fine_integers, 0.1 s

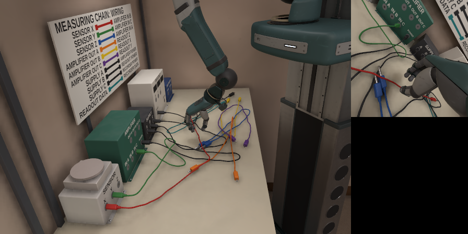R 290 -206 55, -7 -11 -99, 84 -54 0, 25, tips 15 27 125, 24 67 126, 7 66 126. Base. Camera 659 647 567, -28 -85 -44, -93 35 -9
28972,-20568,5544,26988,14665,-1841,2459,1503,2688,12471,2352,6694,12595,652,6601,12570,0,0,0

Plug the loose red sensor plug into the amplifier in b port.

29175,-20570,4037,26916,14782,-1842,2310,1489,2702,12470,2352,6494,12595,654,6594,12573,10,0,-3
